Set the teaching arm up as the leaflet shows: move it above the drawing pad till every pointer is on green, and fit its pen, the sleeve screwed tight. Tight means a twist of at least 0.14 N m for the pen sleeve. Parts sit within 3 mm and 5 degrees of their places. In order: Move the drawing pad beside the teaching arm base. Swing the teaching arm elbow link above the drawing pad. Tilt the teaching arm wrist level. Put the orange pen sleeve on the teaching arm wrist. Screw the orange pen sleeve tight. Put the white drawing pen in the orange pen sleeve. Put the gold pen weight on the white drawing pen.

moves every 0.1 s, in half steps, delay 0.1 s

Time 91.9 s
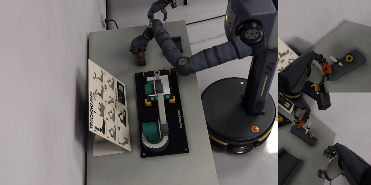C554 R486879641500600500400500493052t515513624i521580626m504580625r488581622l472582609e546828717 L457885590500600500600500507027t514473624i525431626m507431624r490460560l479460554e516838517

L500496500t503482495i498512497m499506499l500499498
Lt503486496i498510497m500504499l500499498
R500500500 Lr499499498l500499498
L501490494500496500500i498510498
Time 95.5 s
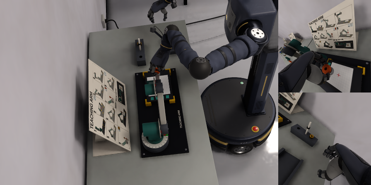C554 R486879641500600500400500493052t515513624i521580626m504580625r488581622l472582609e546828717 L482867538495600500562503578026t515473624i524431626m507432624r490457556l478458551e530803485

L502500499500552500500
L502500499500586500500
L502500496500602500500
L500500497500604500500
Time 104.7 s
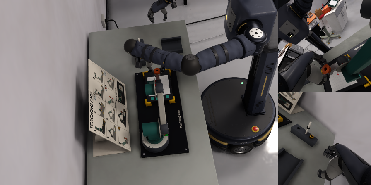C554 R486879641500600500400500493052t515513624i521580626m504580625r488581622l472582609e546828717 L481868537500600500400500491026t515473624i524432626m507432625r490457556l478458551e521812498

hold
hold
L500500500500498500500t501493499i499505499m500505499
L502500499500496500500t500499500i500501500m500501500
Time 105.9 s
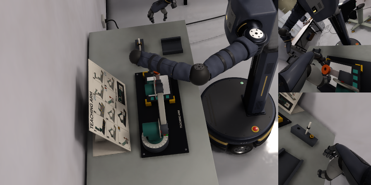C554 R486879641500600500400500493052t515513624i521580626m504580625r488581622l472582609e546828717 L481868537500600498441499419041t515481624i524425626m507425625r490459561l478460555e529812484

L501498502501396502500r500500502l501500502
L503498500501398502500r500500502e572476442
L503500500501404502500r500500502
L503498500501410502500r500500502l500500502
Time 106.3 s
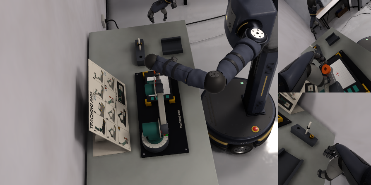C554 R486879641500600500400500493052t515513624i521580626m504580625r488581622l472582609e546828717 L482868537500600498514498401042t515481624i524425626m507425625r490459564l479461557e544808470

L501498502501420502500e539452484
L501498502501430502500r500501501
L501498502501438502500r500501501e515444509
L501500502501440502500e508462509
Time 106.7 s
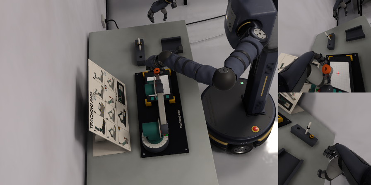C554 R486879641500600500400500493052t515513624i521580626m504580625r488581622l472582609e546828717 L482868537500600499566499425042t515481624i524425626m507425625r490459566l478461559e552799466

L501500502500438500500e501494502
L501502502500436500500e492518499
L497500500500434500500e481530502
L497500500500422500500e468532511
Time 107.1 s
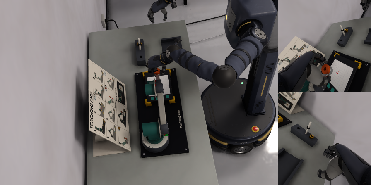C554 R486879641500600500400500493052t515513624i521580626m504580625r488581622l472582609e546828717 L482868538500600499593499463042t515481624i524425626m507425625r490460566l478461559e552797467

L500500500500406500500
L500498503498398501500
L498500504498396501500
L498500501498396501500e430482579
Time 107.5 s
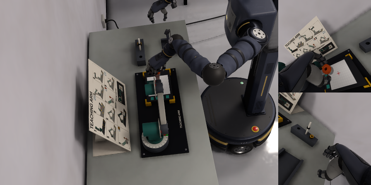C554 R486879641500600500400500493052t515513624i521580626m504580625r488581622l472582609e546828717 L482867538500600500595500531042t515481624i524425626m507425625r490460566l478461559e543800473

L500502500499400498500e439478583
L500500500499434498500
hold
hold
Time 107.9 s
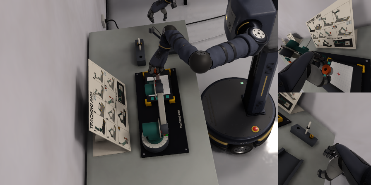C554 R485879641500600500400500493052t515513624i521580626m504580625r488581622l472582609e546828717 L481868538500600500562500578042t515481624i524425626m507425625r490460566l478461559e531796487

hold
Lt500496500i500505500m500504500
L500500500500502500500t500495500i500506500m500505500
L500500500500504500500t500495500i500506500m500505500
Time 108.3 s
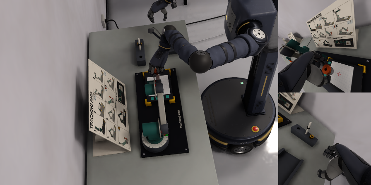C554 R486879641500600500400500493052t515513624i521580626m504580625r488581622l472582609e546828717 L481868538500600500562500578038t515480624i524427626m507427625r490460566l478461559e531796488

L500500500500504500500t500495500i500506500m500505500
L500500500500506500500t500496500m500505500
L500500500500516500500t500500499i500502500m500501500
L500500500500550500500t501491498i499505498m499504498r500500499e528496465
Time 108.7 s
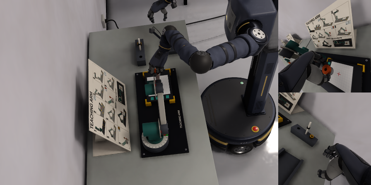C554 R486879641500600500400500493052t515513624i521580626m504580625r488581622l472582609e546828717 L481868538500600499566500575029t515476625i524432626m507432626r490460566l478461559e531796487

L500500500500586500500t501483495i499509497m499507497r500500497l501500497
L502500499500602500500t502478494i498511496m499510496e565512427
L503498497502602499500t502477493i498512496r500500497
L502498499502596499500i498513496m500510496r500500497l501500498
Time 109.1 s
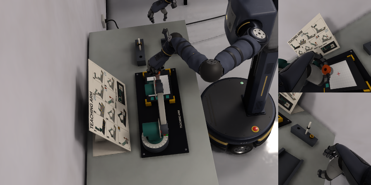C554 R486879641500600500400500493052t515513624i521580626m504580625r488581622l472582609e546828717 L481868538501600499598500522026t516474624i524432625m506433625r490460563l479461557e540797476

L500498500500590500500t500478493r500500497l500500498e551508459
L502498499501582502500r500500497l500500498
L500498500503572500500t499479494r500500497l500500498
L499498498502568499500e511508491
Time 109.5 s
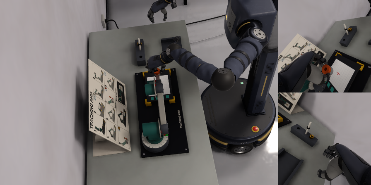C554 R486879641500600500400500493052t515513624i521580626m504580625r488581622l472582609e546828717 L482868538500600499591499458026t516473624i524432625m506433625r490460560l479461554e551800466

L499498498502568499500t499481494i498512497r500499497l500499498e502522493
L499498498500568500500t500482495m500509497e494544492
L499498498500568500500t499482495i499511497m500508497
L499500498502574499500t499483495r499499499l500499499
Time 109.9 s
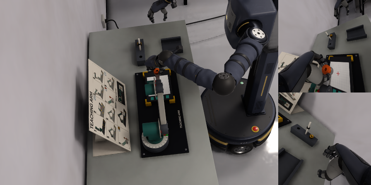C554 R486878641500600500400500493052t515513624i521580626m504580625r488581622l472582609e546828717 L482868538500600498559499419026t516474624i524432625m506433625r491459557l479460552e552806464

L499500498502586499500t499484495i499511497
L499500498502594499500t499485496i498510498r499499499l500499499e445528537
L499500498500600497500r500498499
L497500500499604498500t499484495i498511497e431510564
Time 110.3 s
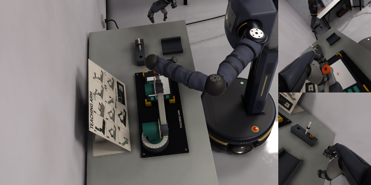C554 R486879641500600500400500493052t515513624i521580626m504580625r488581622l472582609e546828717 L481868537500600499497499400026t516473624i524432626m506433625r490459556l478459551e544813469

L497500500499604498500t499484496
L497500500499604498500
L499500498499604498500e440498579
L499500498499606498500
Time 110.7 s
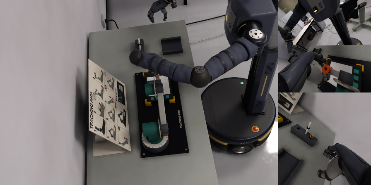C554 R486878641500600500400499493052t515513624i521580626m504580625r488581622l472582609e546828717 L481868537499600500428499431026t515473624i524433625m506433625r490457556l478458551e530816483

L498500501497606497500e456484579
L498500501496588498500t499485496i498510498e470464565
L500500500497548500500m501508498
hold
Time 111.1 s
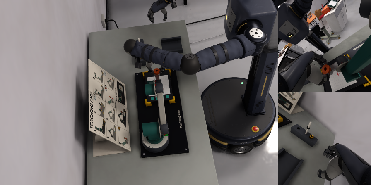C554 R486879641500600500400500493052t515513624i521580626m504580625r488581622l472582609e546828717 L481868537499600500400499492026t515474624i524432626m506433625r490457556l478458551e521812498

hold
Lt500487497i498509498m500506498
Lt500492498i499505498m500504498
L500500500499498498500t500499500i500501500m500501500
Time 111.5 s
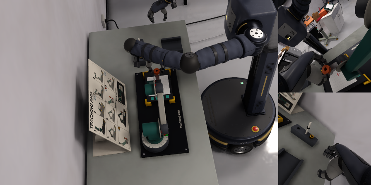C554 R486879641500600500400500493052t515513624i521580626m504580625r488581622l472582609e546828717 L481868537500600500400500494027t514474624i524433626m507432625r490457556l478458551e520811499

L500500500500494500500t500501500i500499500m500499500
L501500502500490500500t500502500i500497500m500498500
L503500500498474501500t500503500i500496500m500496500
L502500499498438501500t501506500i500493500m500494500r500501501l500501501e517502463
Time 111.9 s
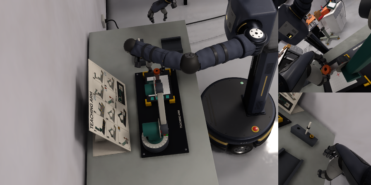C554 R486879641500600500400500493052t515513624i521580626m504580625r488581622l472582609e546828717 L481868537500600500401500487031t514477624i524431626m507431625r490457556l478458551e521811499

L500500497500408500500t501506500i500495500r500501502
L502500496501398502500t501503500r500502506l501502505e546496427
L502500496501396502500r500501504l501501504
L502498499501396502500r500503504l501502504e562494421
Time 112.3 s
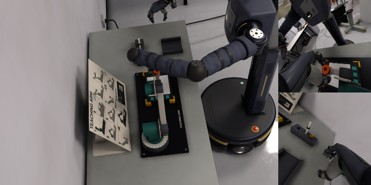C554 R486879641500600500400500493052t515513624i521580626m504580625r488581622l472582609e546828717 L481868537500600498430499429042t514482624i524425626m507425625r490459560l478460554e527811488

L501498502501396502500r500502503l500500504
L500498500501396502500r500501503l500500504e572478434
L502500499501398502500r500500502
L503498500501404502500r500500502
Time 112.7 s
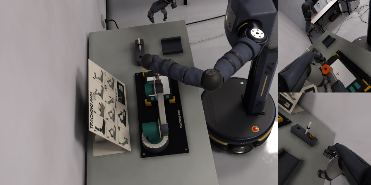C554 R486879641500600500400500493052t515513624i521580626m504580625r488581622l472582609e546828717 L481868537500600498501498400042t514481624i524425626m507425625r490461564l478461559e540808472

L503498500501412502500r500499502e548462474
L501498502503424503500
L501498502501436502500
L501500502500440500500
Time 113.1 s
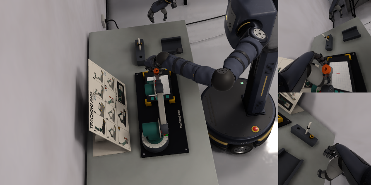C554 R486879641500600500400500493052t515513624i521580626m504580625r488581622l472582609e546828717 L481868537500600499559499419042t514481624i524425626m507425625r490460566l478461559e551801466

L501500502500440500500e504462512
L501500502500440500500e498488507
L501500502500438500500e492516499
L500500500498436501500e483534498
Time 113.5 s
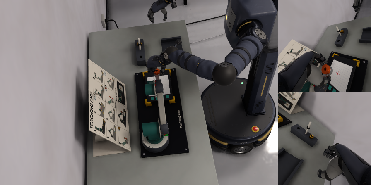C554 R486879641500600500400500493052t515513624i521580626m504580625r488581622l472582609e546828717 L482868538501600499588499453042t514481624i524425626m507425625r490460566l478461559e552794468

L497500500498420501500e468542505
L497500500501404502500
L498500501500398503500
L498500504498396501500
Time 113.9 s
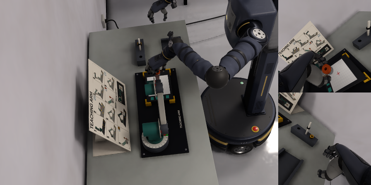C554 R486879641500600500400500493052t515513624i521580626m504580625r488581622l472582609e546828717 L481868537500600500599500514042t514481624i524425626m507425625r490460566l478461559e546801470

L500500503499396498500e429482581
L500500500499402498500e440474582
L500500500497438500500
hold
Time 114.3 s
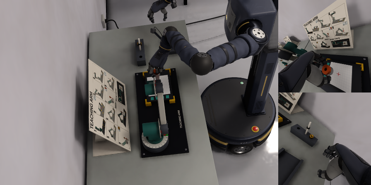C554 R485879641500600500400500493052t515513624i521580626m504580625r488581622l472582609e546828717 L481868538500600500565500576042t514481624i524425626m507425625r490460566l478461559e532797486

hold
L502500499500500500500
hold
L500500500
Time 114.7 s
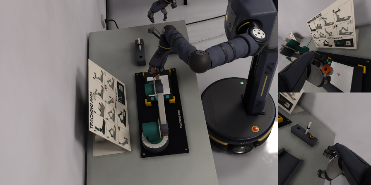C554 R486879641500600500400500493052t515513624i521580626m504580625r488581622l472582609e546828717 L481868538500600499562501579041t514481624i524425626m507425625r490460566l478461559e530797488

Lt501496500i500505500m500504500
Lt501495500i500506500m500505500
L502500499500502500500i500506500m500505500
L500500500500504500500t500496500i500506500m500505500
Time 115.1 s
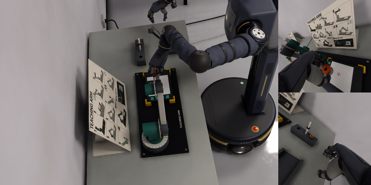C554 R486879641500600500400500493052t515513624i521580626m504580625r488581622l472582609e546828717 L481868538500600499562501579034t515478624i524430626m507429625r490460566l478461559e530797488

L500500500500506500500t500496500m500505500
L500500500500508500500t500496500i499501500
L500500500500516500500t500497499i499504499m500502499
L500500500502550499500t501488497i499508498m500506498r500500498l500500498
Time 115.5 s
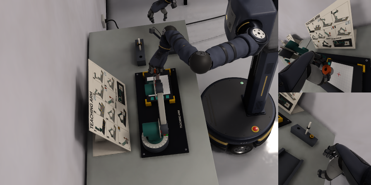C554 R486879641500600500400500493052t515513624i521580626m504580625r488581622l472582609e546828717 L481868538500600499566501575029t515476625i524432626m507432626r490460566l478461559e531797487

L500500500502584499500t501483496i499511497m499508497r500500497l501500497e552504437
L502500499500600500500t501488497i499508498m500506498
L503498500500604500500t501486497i499509498m500507498r500500497l501499497
L502500499502598499500r500500497e563518441
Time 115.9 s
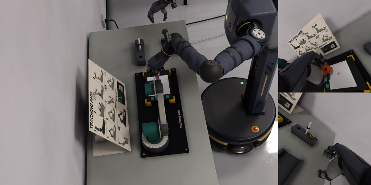C554 R486879641500600500400500493052t515513624i521580626m504580625r488581622l472582609e546828717 L481868538500600499598500522027t516474624i524433626m506433625r490460563l479461557e540798476

L502500499502590499500t500485496m500508497l500500498e553504460
L502500499500582500500t500486496r500500497l500500498
L502500499502574499500t500487497m500507498l500500498
L500500500502568499500t500489497i498508498m500506498r500499497l500499498
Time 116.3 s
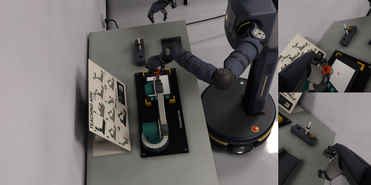C554 R486879641500600500400500493052t515513624i521580626m504580625r488581622l472582609e546828717 L481868538500600498590499457026t515474624i525433626m506433625r490460560l479460554e551801466

L500500500502566499500l500499498e502508496
L499500498502564499500t501490498
L499500498500564500500i499507498r499499499l500499498
L499500498500570500500r499499499
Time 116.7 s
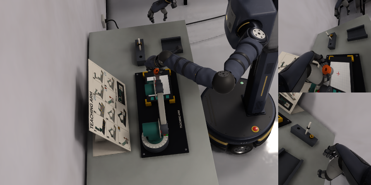C554 R486879641500600500400500493052t515513624i521580626m504580625r488581622l472582609e546828717 L481868538500600499559499420027t516475624i524433626m507433625r490459557l478459552e552804465

L499500498500582497500e464528519
L499500498500592497500t499489497m500505498r500499499
L499500498500600497500
L499500498500604497500e431516561
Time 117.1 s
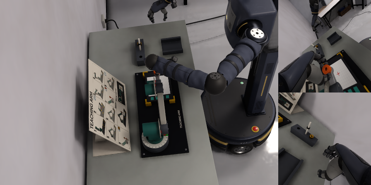C554 R486879641500600500400500493052t515513624i521580626m504580625r488581622l472582609e546828717 L481868537499600499500499400027t517474624i524433626m507433625r490458556l478458551e544810469

L499500498500604497500i498509498m499506498r500499500
L499500498499606498500t498488497i498510497m499507497
L499500498499606498500t499487497i498511497m500508497e436504583
L499500498499604498500m500508497
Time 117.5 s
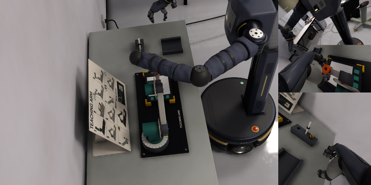C554 R486879641500600500400500493052t515513624i521580626m504580625r488581622l472582609e546828717 L481868537499600500429500429026t516474624i524432626m506433625r490457556l478458551e530814483

L499500498497604500500t500486496e458490575
L499500498496596498500e468474569
L499498498496558498500
hold
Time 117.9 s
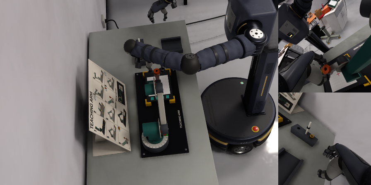C554 R486879641500600500400500493052t515513624i521580626m504580625r488581622l472582609e546828717 L481868537500600500400500493026t515474624i524433626m506433625r490457556l478458551e521812498

hold
hold
L500500500497498500500t501490498i499507498m500506498
L500500500497496500500t500497500i500502500m500502500
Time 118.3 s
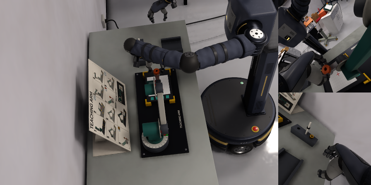C554 R486879641500600500400500493052t515513624i521580626m504580625r488581622l472582609e546828717 L481868537500600500400500496026t514474624i524433626m506433625r490457556l478458551e520811500

L502500499499492498500t500501500i500499500m500499500
L502500499500482500500t500502500i500497500m500497500
L502500499498448501500t501503500i500496500m500496500e515496470
L502500499498414501500t501504500i500494500m500495500
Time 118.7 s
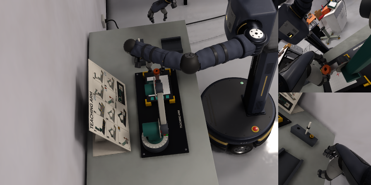C554 R486879641500600500400500493052t515513624i521580626m504580625r488581622l472582609e546828717 L481868537500600499401500483031t514476624i524431626m506431625r490457556l478458551e521811499

L502500499501398502500t501505500i500494500m500495500r500502504l500501501
L503500497501396502500t500503500i499496500r500501504l501502505e552496422
L502498499501396502500r500502507l500502504
L502498499501396502500l501501506e566490423
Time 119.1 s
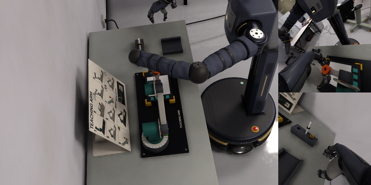C554 R486879641500600500400500493052t515513624i521580626m504580625r488581622l472582609e546828717 L481869537499600498439498421041t515481624i524425626m506425625r490459560l479460553e529811485

L503498500501394502500r500501505l500501504
L503498500501396502500i500501500r500500502l501501504e572476439
L503500500501402502500r500500502l500500502
L501500502501408502500
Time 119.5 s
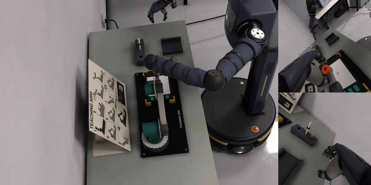C554 R486879641500600500400500493052t515513624i521580626m504580625r488581622l472582609e546828717 L481868537500600498513498401041t515481624i523425626m506425625r490460565l479461559e543807471

L501498502501420502500l500500501e539456484
L501498502501434502500
L501498502501440502500
L501500502501442502500
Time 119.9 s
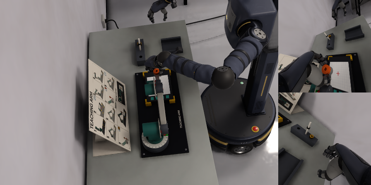C554 R486879641500600500400500493052t515513624i521580626m504580625r488581622l472582609e546828717 L481868538500600499564499423041t515481624i523426626m506425625r490460566l479461560e551799467

L500500500500442500500e502476509
L500500500499442498500e494506502
L500500500500440500500e491528495
L500500500500430503500e479540499
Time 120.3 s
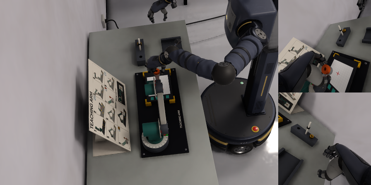C554 R486879641500600500400500493052t515513624i521580626m504580625r488581622l472582609e546828717 L481868538501600499591499458041t515481624i523426626m506425625r490460566l479461560e552794468

L499500498498414501500e460532517
L497500500498402501500
L498500504498398501500
L498500504498396501500e429484575
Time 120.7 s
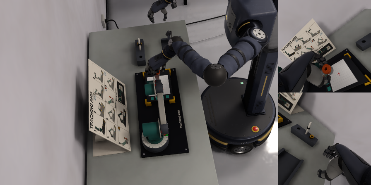C554 R486878641500600500400500493052t515513624i521580626m504580625r488581622l472582609e546828717 L481868537500600499598500522041t515481624i523426626m506425625r490460566l479461560e544799472

L498500501500396500500
L501500502500416500500e450482571
L503500500497456500500
hold
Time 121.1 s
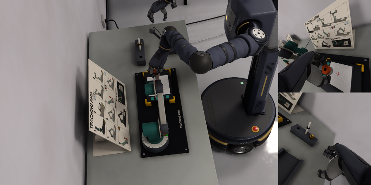C554 R485879641500600500400500493052t515513624i521580626m504580625r488581622l472582609e546828717 L480868538499600500564501577041t515481624i523426626m506425625r490460566l479461560e531797487

hold
hold
hold
Lt500497500i500504500m500503500
L500502500502502499500t500490500i500506500m500510500
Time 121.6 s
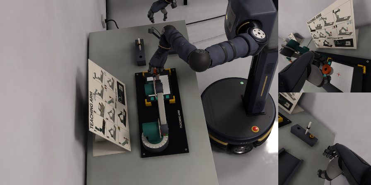C554 R486879641500600500400500493052t515513624i521580626m504580625r488581622l472582609e546828717 L481868538500600498562501578040t515481624i523426626m506426625r490460566l479461560e530796489

L499502498502504499500t500494500i500506499m500505500
L499500498500504500500t500496500i500506500m500505500
L500498500500506500500t501496499i500503499m500502499
L500498500500516500500t502483495i499508498m500508497r500500498l500499498
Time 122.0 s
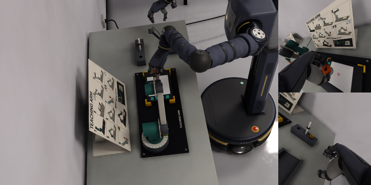C554 R486879641500600500400500493052t515513624i521580626m504580625r488581622l472582609e546828717 L481868538500600499564501577030t515476625i524431625m506431625r490460566l479461560e530796488

L500500500500550500500t503472491i498513496m500513495r500500497l501500497
L500500500502584499500t503470489i498515495m500514494e551502439
L500498500502600499500i498516495r500500497l501499497
L500498500502602499500m499514495r500500497l501500497
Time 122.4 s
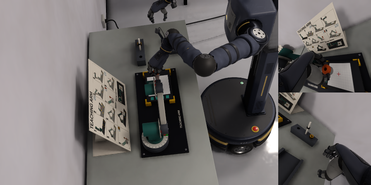C554 R486879641500600500400500493052t515513624i521580626m504580625r488581622l472582609e546828717 L481869538501600499587500550026t515473624i523432625m506433625r490460563l479461557e536796481

L500498500500598500500t502472490e563518438
L501498502501594502500t502473491i499515496m499513496r500500497l500500498e554506456
L501498502502584499500t501475492i499514497m500512496l500500498
L500500500502574499500t501477493i499513497m500511496r500499497
